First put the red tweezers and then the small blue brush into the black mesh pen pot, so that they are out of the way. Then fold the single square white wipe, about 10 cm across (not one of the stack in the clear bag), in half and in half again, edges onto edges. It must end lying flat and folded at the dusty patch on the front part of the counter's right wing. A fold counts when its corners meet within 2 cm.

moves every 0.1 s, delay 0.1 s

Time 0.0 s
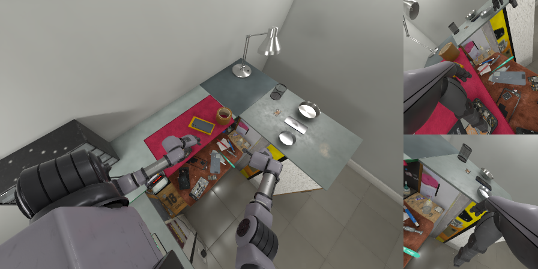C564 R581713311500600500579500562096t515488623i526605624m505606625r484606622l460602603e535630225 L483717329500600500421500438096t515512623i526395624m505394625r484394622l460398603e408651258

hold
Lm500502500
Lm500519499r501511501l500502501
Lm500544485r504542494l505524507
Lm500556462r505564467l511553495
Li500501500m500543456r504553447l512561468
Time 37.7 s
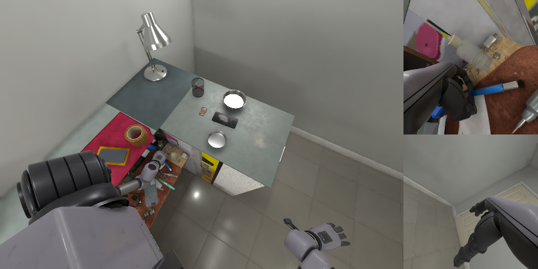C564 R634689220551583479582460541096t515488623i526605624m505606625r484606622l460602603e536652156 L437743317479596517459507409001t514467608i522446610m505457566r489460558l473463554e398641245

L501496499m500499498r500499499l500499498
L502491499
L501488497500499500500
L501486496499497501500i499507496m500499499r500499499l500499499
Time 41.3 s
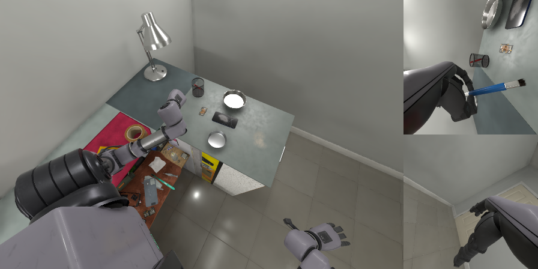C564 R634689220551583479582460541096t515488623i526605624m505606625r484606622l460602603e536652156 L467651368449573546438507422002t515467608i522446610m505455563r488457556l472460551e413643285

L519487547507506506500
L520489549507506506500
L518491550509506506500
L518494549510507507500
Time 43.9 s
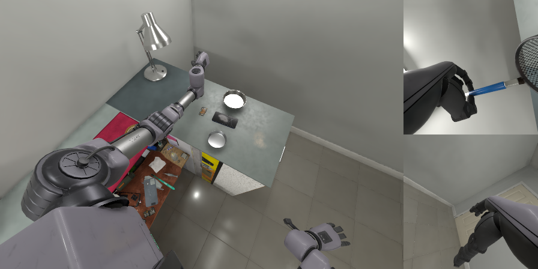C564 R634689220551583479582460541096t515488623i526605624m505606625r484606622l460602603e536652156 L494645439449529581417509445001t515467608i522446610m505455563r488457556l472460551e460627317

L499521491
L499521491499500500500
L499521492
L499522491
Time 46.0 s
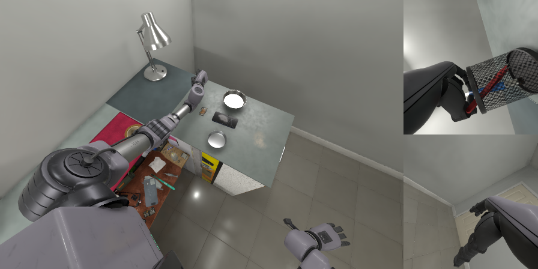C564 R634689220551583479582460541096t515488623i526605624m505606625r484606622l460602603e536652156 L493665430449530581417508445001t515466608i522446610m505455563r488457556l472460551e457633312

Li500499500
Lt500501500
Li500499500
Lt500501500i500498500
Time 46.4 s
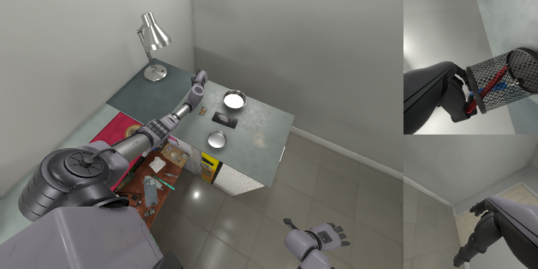C564 R634689220551583479582460541096t515488623i526605624m505606625r484606622l460602603e536652156 L493665430449530581417508445004t515468608i522444610m505455563r488457556l472460551e457633312

Lt500505500i500494500m500500501
Lt500510502i501489500m500501505r500502505l500501504
Lt501512500m500501506r500501505l500501505
Lt502510500m500500506r500501505l500501506
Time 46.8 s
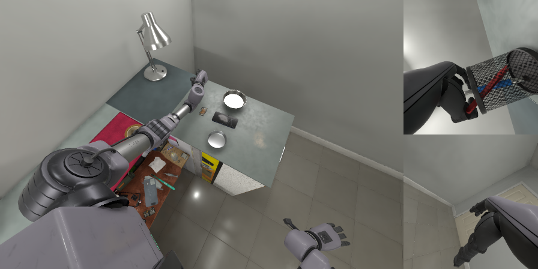C564 R634689220551583479582460541096t515488623i526605624m505606625r484606622l460602603e536652156 L493665430449530581417508445013t514474609i522437610m505455565r488459558l473461552e457633312

Lm500500506r500501506l500501505
Lm500501505l500501504
Lt501500499m500501504r500501504
Lt501498499
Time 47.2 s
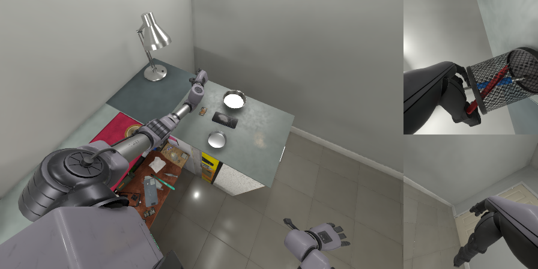C564 R634689220551583479582460541096t515488623i526605624m505606625r484606622l460602603e536652156 L493665430449530581417508445022t516482608i523433610m505456573r489460565l473462559e457632312

Lt501497499m500500501r500500501
Lt501497499
Lt500497500
hold
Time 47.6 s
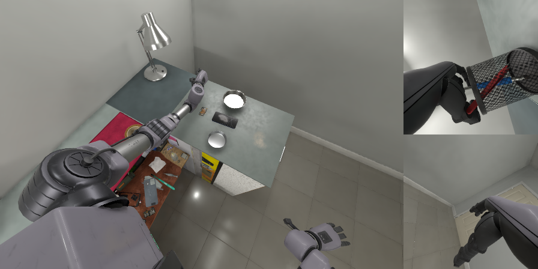C564 R634689220551583479582460541096t515488623i526605624m505606625r484606622l460602603e536652156 L493665430449530581417508445019t516478607i523433610m505457574r489460566l473462559e457632312

hold
Lt500499501
Lt500500502
hold
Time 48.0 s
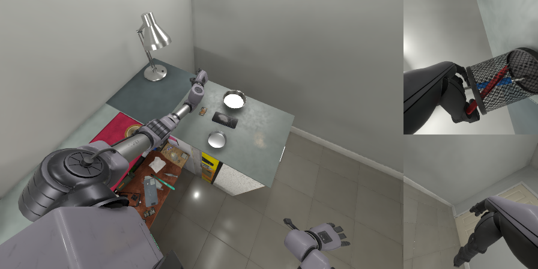C564 R634689220551583479582460541096t515488623i526605624m505606625r484606622l460602603e536652156 L493665430449530581417508445017t515476608i523433610m505457574r489460566l473462559e457633312

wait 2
L500488500t501500500
L500476499
L500470498
L498472494500500499500t500499499
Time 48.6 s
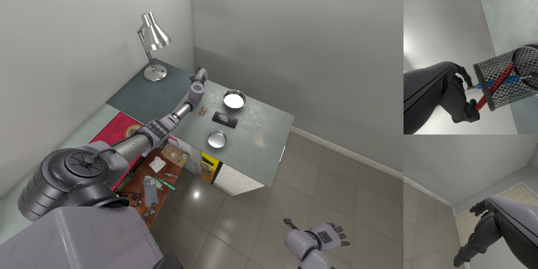C564 R634689220551584479582460541096t515488623i526605624m505606625r484606622l460602603e536652156 L493660430449530581417508445017t516477609i523433610m505457574r489460566l473462559e456633311

L494478482497497496500t499498499
L490485468492493493500
L487492455489491490500
L485495449488490489500t500499500
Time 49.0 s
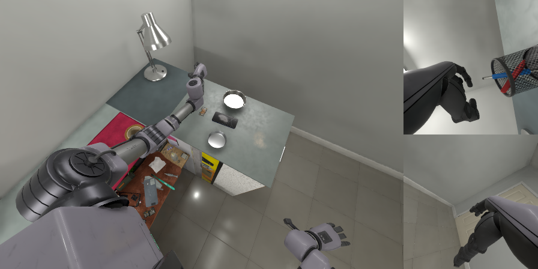C564 R634689220551584479582460541096t515488623i526605624m505606625r484606622l460602603e536652156 L491651423448537577420510441016t515475608i523433610m505457574r489460566l473462559e451638306

L483496448488489489500
L483495448488489488500
L483496449488489488500
L482499449488489489500
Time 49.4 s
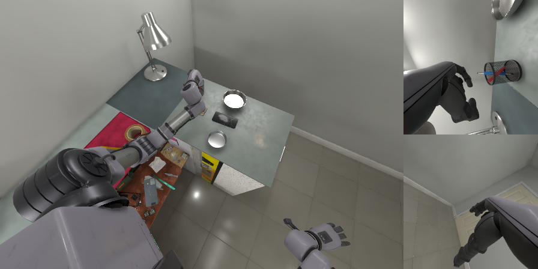C564 R634689220551584479582460541096t515488623i526605624m505606625r484606622l460602603e536652156 L484650401447558562430512429015t515474608i523433610m505457574r489460566l473462559e440644297

L481504450490489490500
L481508451492489491500
L480512450493489492500
L480514451494489493500
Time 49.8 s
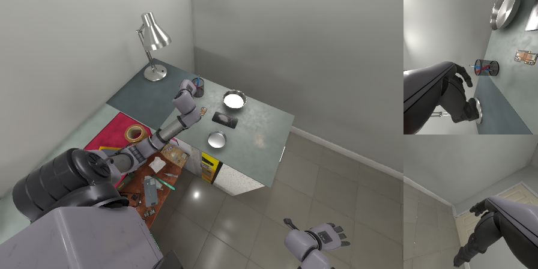C564 R634689220551584479582460541096t515488623i526605624m505606625r484606622l460602603e536652156 L477652378450574545443511419015t515474608i523433610m505457574r489460566l473462559e430647288

L480515451494489492500
L480515451494489492500
L479514451494489492500
L479515451494490492500
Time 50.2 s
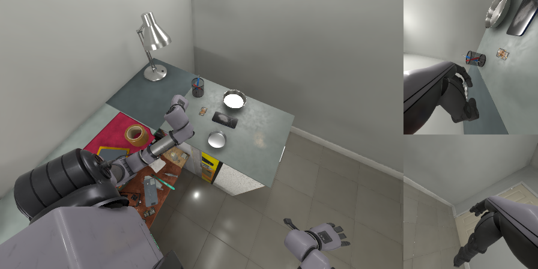C564 R634689220551584479582460541096t515488623i526605624m505606625r484606622l460602603e536652156 L469658357453583532456509411015t515474608i523433610m505457574r489460566l473462559e421650274

L480515452494490492500
L480515451494490493500
L480515450494490493500
L480516452494490492500
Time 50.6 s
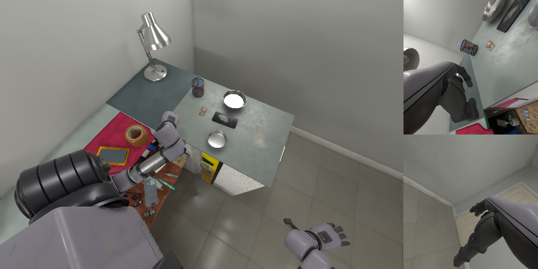C564 R634689220551584479582460541096t515488623i526605624m505606625r484606622l460602603e536652156 L461665336460590519469506405015t515474608i523433610m505457574r489460566l473462559e414650256

L480520455495488492500
L482525458496485492500
L484534464498478491500
L486543470500471490500
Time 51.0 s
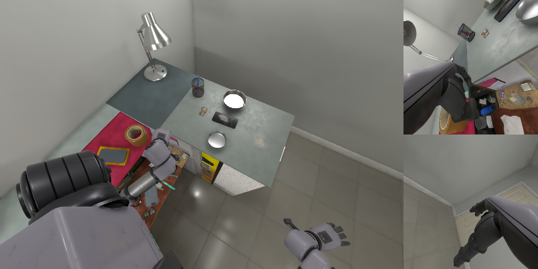C564 R634689220551584479582460541096t515488623i526605624m505606625r484606622l460602603e536652156 L454673316469595506487502401015t515474608i523433610m505457574r489460566l473462559e409645232

L486548476501468491500
L486549479501468491500
L484549484502470491500
L480550488504472492500
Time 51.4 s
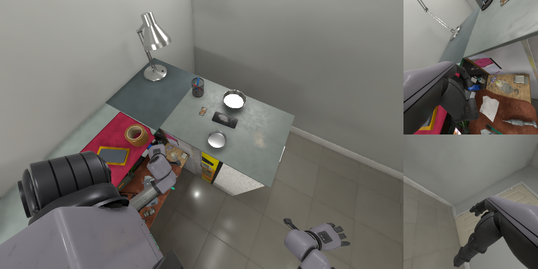C564 R634689220551583479582460541096t515488623i526605624m505606625r484606622l460602603e536652156 L448693304482598496531502405015t515474608i523433610m505457574r489460566l473462559e411641220

L476548493506474493500
L474546496506476493500
L478537499505481495500
L484526500504486497500
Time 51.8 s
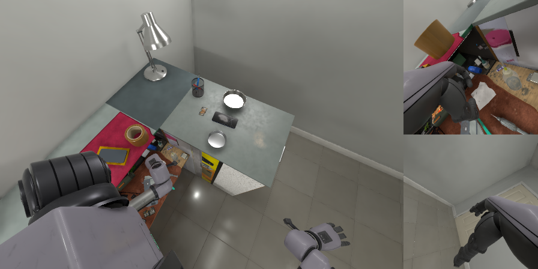C564 R634689220551584479582460541096t515488623i526605624m505606625r484606622l460602603e536652156 L439714300495600499565502424015t515474608i523433610m505457574r489460566l473462559e407640223

L492514500502492498500
hold
hold
hold
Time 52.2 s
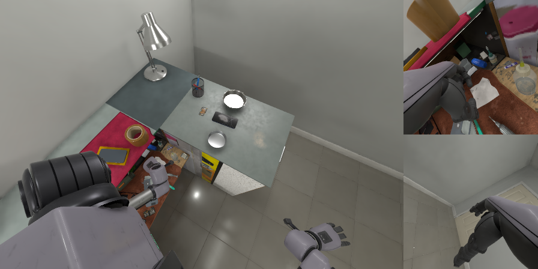C564 R634689220551584479582460541096t515488623i526605624m505606625r484606622l460602603e536652156 L435721300498600502574503433015t515474608i523433610m505457574r489460566l473462559e406641225

hold
Lt500502504i500496505m500500504
Lt500512513i501484514m500495523
Lt500526516i502470515m500472544
Lt500532511i503470509m500448545
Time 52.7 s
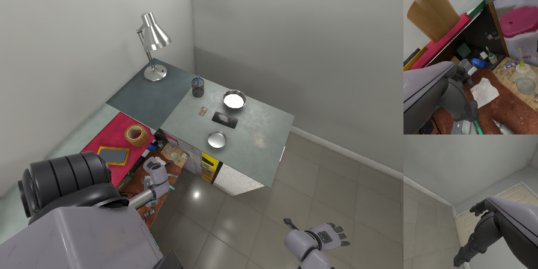C564 R634689220551583479582460541096t515488623i526605624m505606625r484606622l460602603e536652156 L435721300498600501574503433026t515481617i523423621m505456588r489460566l473462559e406640225

Lt500525503i502478500m500447528
Lm500461508
Lt500506499m500481501
Lt500503499m500492500
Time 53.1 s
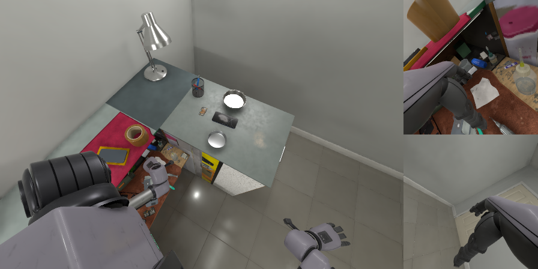C564 R634689220551583479582460541096t515488623i526605624m505606625r484606622l460602603e536652156 L435721300498600501574503433096t515510624i526398626m505399625r489460566l473462559e406641225

hold
hold
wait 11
L497505503500499500500t500493502i500499500m500502500
L494510505500498500500t500489502i500502500m500505500
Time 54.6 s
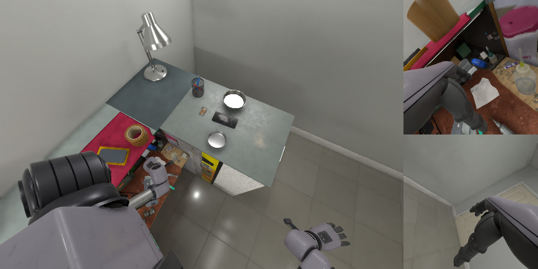C564 R634689220551583479582460541096t515488623i526605624m505606625r484606622l460602603e536652156 L435721300498600501574503433096t515512623i525399626m505394626r489460566l473462559e406640225

L493511507500497500500t500486502i499506500m500508500
L493511507500497499500t500487501i499509500m500510500
L493511507500497499500t500490500i499510500m500511500
L493511507500497500500t500491499i499509499m500511499
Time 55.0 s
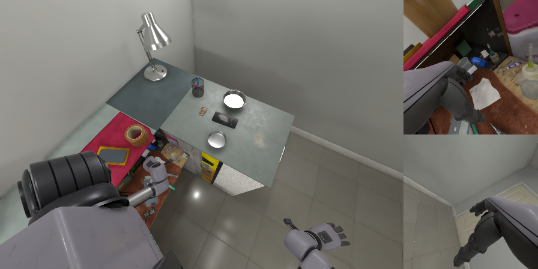C564 R634689220551583479582460541096t515488623i526605624m505606625r484606622l460602603e536652156 L432725303498600501576502436080t515498625i525405626m505402626r489460566l473462559e405642230

L493511507500498500500t500491499i499509499m500511499
L493512506500498500500t500490500i499509500m500511500
L493512506500497500500t500490500i499510500m500511500
L495512506500497500500t500490500i499511500m500512500
